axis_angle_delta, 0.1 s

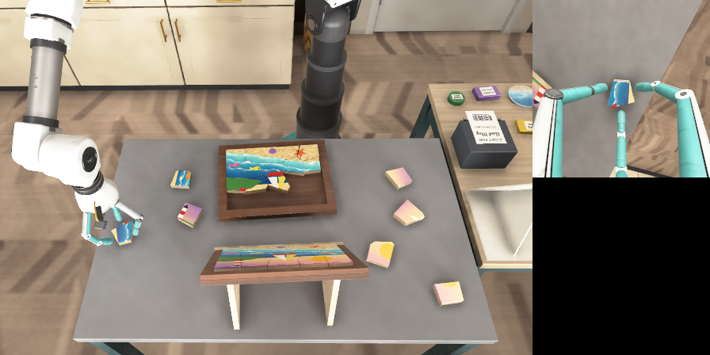R 189 -755 848, 0 0 -100, -67 -75 0, 55, tips 0 -34 199, 30 17 200, -30 17 200. Base. Camera 767 -687 1734, -48 29 -83, 53 85 -2

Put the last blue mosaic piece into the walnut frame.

position: 0.0 0.1 -0.8; gripper: 5.6; thumb: 0.0 0.0 0.0; index: 0.0 0.0 0.0; middle: 0.0 0.0 0.0
base: 0.0 0.0 0.0
